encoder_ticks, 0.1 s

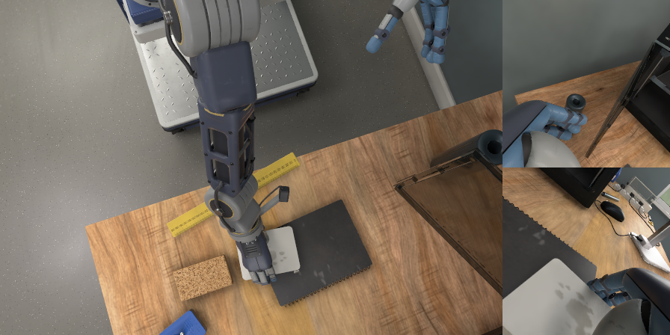R joints -11 53 -15 99 -41 -16 60, 813 -103 23, 6 16 -99, 99 -13 4, 81, tips 13 -12 103, 17 91 103, 3 90 105, -10 90 102. L joints 15 -18 14 128 -21 20 118, 617 139 415, 73 -43 -53, -27 -89 35, 81, tips 13 10 103, 18 -89 104, 3 -89 105, -11 -90 102. Torso joints 480. Camera 787 -130 953, -16 6 -99, 32 95 0
1924,2649,1883,3176,1587,1866,2729,81,13,-12,103,17,91,103,3,90,105,-10,90,102,2217,1848,2202,3510,1814,2279,3390,81,13,10,103,18,-89,104,3,-89,105,-11,-90,102,480

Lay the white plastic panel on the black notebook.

1925,2650,1884,3176,1586,1867,2729,72,13,10,106,17,79,107,3,83,106,-10,85,103,2217,1848,2202,3510,1814,2279,3390,81,13,10,103,18,-89,104,3,-89,105,-11,-90,102,480
